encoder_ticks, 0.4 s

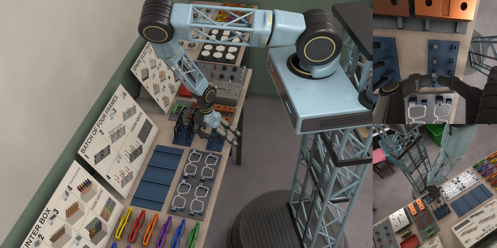R joints 12 79 -20 121 -58 -24 -120, 374 -221 32, -9 3 -100, -92 38 10, 8, tips 0 -17 157, 30 125 157, 0 15 160, -30 123 159. Torso joints 856. Camera 532 1026 1390, -3 -71 -71, -99 11 -7
2181,2947,1821,3421,1389,1777,687,8,0,-17,157,30,125,157,0,15,160,-30,123,159,856

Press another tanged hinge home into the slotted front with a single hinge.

2182,2950,1821,3418,1389,1777,687,8,0,-16,158,30,125,157,0,15,160,-30,125,157,856
